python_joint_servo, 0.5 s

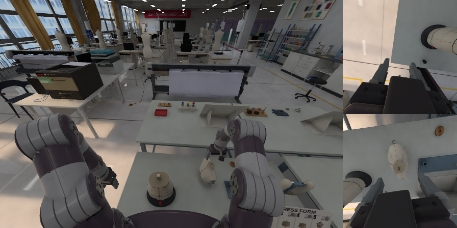R joints 13 34 27 87 -1 32 -13, 471 -283 292, 0 -1 -100, 2 -100 1, 94. L joints 36 22 13 134 3 10 -42, 274 342 319, 0 -1 -100, -6 -100 1, 57. Torso joints 823. Base. Camera 29 2 1012, 79 2 -61, 3 -100 0
right.servo_j([0.224, 0.593, 0.466, 1.514, -0.009, 0.563, -0.233])
right.gripper.move(0.094)
left.servo_j([0.632, 0.382, 0.234, 2.345, 0.052, 0.181, -0.739])
left.gripper.move(0.057)
torso.move(0.823)
base.move(0.000, 0.000, 0.000)

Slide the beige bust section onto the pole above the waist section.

right.servo_j([0.222, 0.626, 0.474, 1.498, -0.002, 0.543, -0.244])
right.gripper.move(0.087)
left.servo_j([0.632, 0.383, 0.234, 2.345, 0.051, 0.181, -0.737])
